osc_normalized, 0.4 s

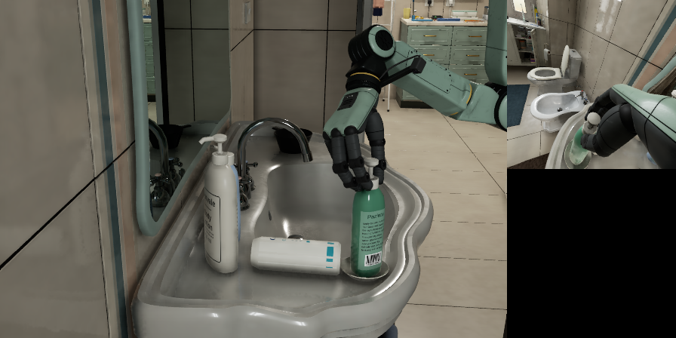R 341 254 189, -27 22 -94, 65 76 -1, 26, tips 19 33 149, 31 78 149, 8 78 150, -14 52 68. Camera 436 1251 548, 11 -94 -33, -99 -11 0

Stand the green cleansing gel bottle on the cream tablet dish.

[0.000, 0.000, 0.000, 0.000, 0.000, 0.000, 0.19, -0.001, -0.052, 0.000, 0.000, 0.061, 0.000, 0.000, 0.056, 0.000, 0.000, -0.022, 0.060]
